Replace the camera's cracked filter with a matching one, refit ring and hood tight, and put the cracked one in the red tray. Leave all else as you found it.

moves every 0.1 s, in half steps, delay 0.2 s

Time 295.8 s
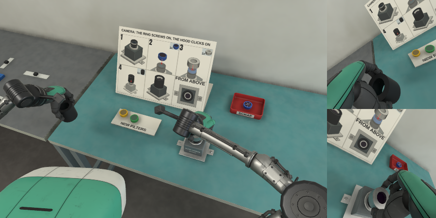C549 R517683375500600501561500579027t516518624i515575625m507545563r490542556l478542551e559625291 L401665393500600500481500402049t515487624i524422625m506424625r490457556l478458551e334649320

R500498496500540500500
R500498496498540500500
R500498496498540500500
R500498496498540500500
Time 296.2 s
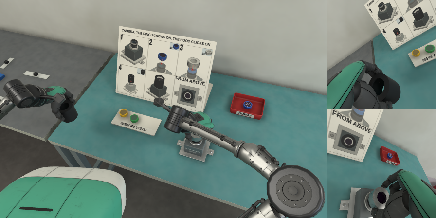C549 R517683375500600501580500560027t515518624i515575625m507545563r490542556l478542551e553619297 L401665394500600500481500402049t515487624i524422625m506424625r490457556l478458551e334649320

R500498496498540500500
R502498496498538500500
R500496496500530498500
R500498496500522498500
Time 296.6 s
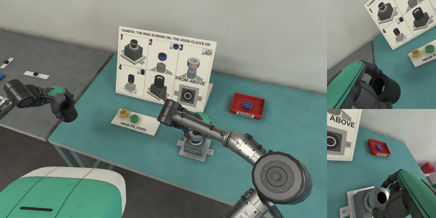C549 R517683375499600501593500536027t513518624i516575625m507545563r490542556l478542551e548616302 L401665394500600500481500402049t515487624i524422625m506424625r490457556l478458551e334649320

R500498496498516500500
R500498496498514502500
R500498496498514500500t505516497r500501500
R500498498500498500500
